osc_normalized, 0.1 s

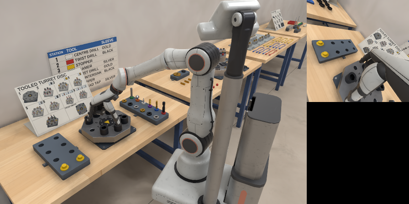R 567 -8 144, 0 -1 -100, 97 26 -1, 100, tips 21 -16 175, 22 148 176, 9 62 106, -14 57 94, -30 55 85. Base. Camera -131 803 855, 39 -78 -50, -89 -45 1

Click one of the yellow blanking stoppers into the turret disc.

[0.003, 0.007, 0.021, 0.000, 0.000, 0.000, -0.25, 0.000, 0.035, 0.000, 0.000, -0.032, 0.007, 0.000, 0.000, 0.000, 0.000, 0.000, 0.000, 0.000, 0.000, 0.000, 0.000, 0.000, 0.000]
